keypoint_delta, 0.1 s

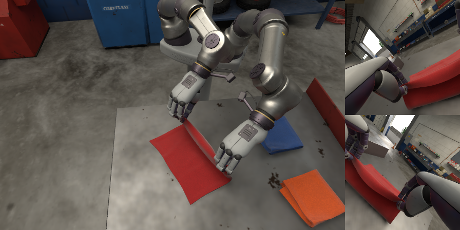R 20 585 449, -13 98 -13, -72 -19 -67, 2, tips 18 42 135, 23 61 137, 6 61 137, -12 57 134. L 129 586 275, -22 95 -22, 70 31 64, 2, tips 17 -44 134, 23 -62 138, 6 -62 137, -12 -58 134. Camera 1555, -2 79 61, 100 3 0

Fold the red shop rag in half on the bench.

R465518481491497490499497495t501511496i499492497m500497499r500500500 L469519486483494482491494488t501492497i499508497m500504499r500500500
